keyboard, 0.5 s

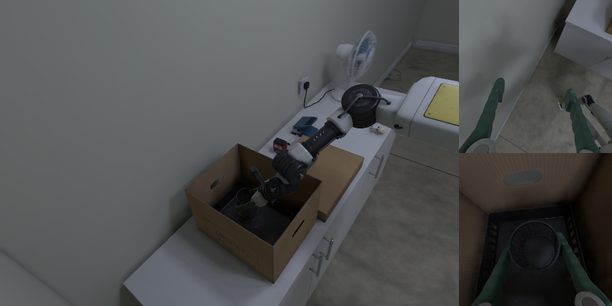R -32 898 701, -51 77 38, 60 0 80, 80. L 377 493 -215, -41 91 4, 34 11 93, 124. Camera 1018, -7 67 74, 99 11 0

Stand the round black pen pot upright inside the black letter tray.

R> f46 z26
